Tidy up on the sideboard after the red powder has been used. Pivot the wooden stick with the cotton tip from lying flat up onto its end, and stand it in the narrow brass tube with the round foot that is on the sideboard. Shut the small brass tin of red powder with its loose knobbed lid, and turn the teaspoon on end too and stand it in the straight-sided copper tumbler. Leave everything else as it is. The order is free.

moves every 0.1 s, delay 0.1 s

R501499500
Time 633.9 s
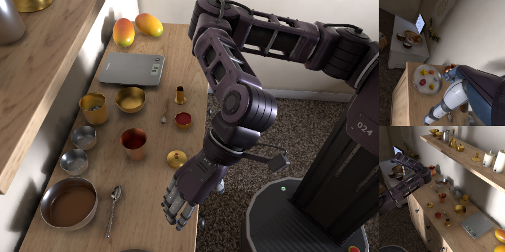C551 R510624308500600501423501436081t513490603i518589604m503590605r489590602l476588586e517587391

hold
Ri501500500r500491501l500498501
Rm501500500r500464495l502480506
Ri502500500m502500500r502446473l505455497
Rr502455456l506448474
Rl504465460
hold
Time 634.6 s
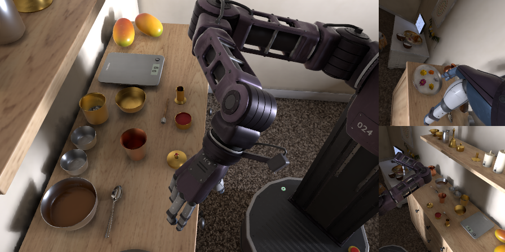C551 R510624308500600501423501436081t513490603i520589604m505590605r491534570l481536575e517587391

Rl500499486
Rt500501500i500499500m500499500r500501495l500501495
R501501501t500512501i500485501m500488500
R501502504e501497505
R499503510500501500500t500515501i500487500m500488500r500500499e501496512
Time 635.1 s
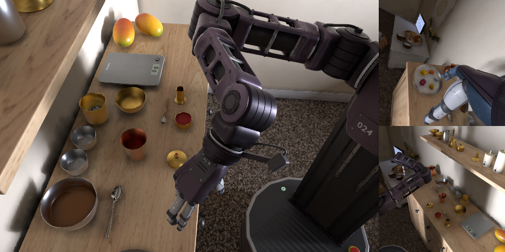C551 R510625308500600501423501436074t513495604i520581605m505584605r491534556l482533550e517587391

R498504516500502500500t500512500i500489500m500488500e502493517
R496508523500503500500t500506500i500495500m500488500e503493523
R495510527500503500500t500506500i500495500m500495500e504494527
R494512532500503500500t500501500i500499500m500499500e504502532
R494513537500503500500t500510499i500495499m500498499r500500499l501500499
